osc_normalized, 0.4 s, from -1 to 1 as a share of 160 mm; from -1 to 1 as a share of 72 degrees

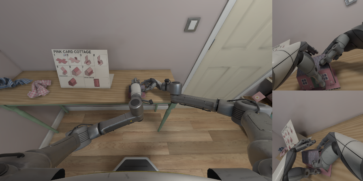R 633 -48 76, -18 92 -34, 98 16 -10, 28, tips 14 20 134, 16 82 135, 7 47 80, -11 44 71. L 633 -26 63, 65 -15 -74, -76 -21 -62, 104, tips 9 10 133, 24 -108 136, 7 -113 135, -11 -114 131. Base. Head 0 49. Camera 133 -1 607, 66 0 -75, 0 -100 0

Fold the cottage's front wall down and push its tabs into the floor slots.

[0.000, 0.000, 0.000, 0.000, 0.000, 0.000, 0.54, 0.000, 0.000, 0.000, 0.001, -0.006, 0.000, 0.000, 0.000, 0.000, 0.000, 0.000, 0.000, 0.011, -0.004, 0.011, 0.000, 0.000, 0.000, -0.76, -0.002, -0.006, -0.005, 0.000, 0.000, 0.000, 0.000, 0.000, 0.000, 0.000, 0.000, 0.000, 0.000, 0.000, 0.000, 0.000, 0.000]
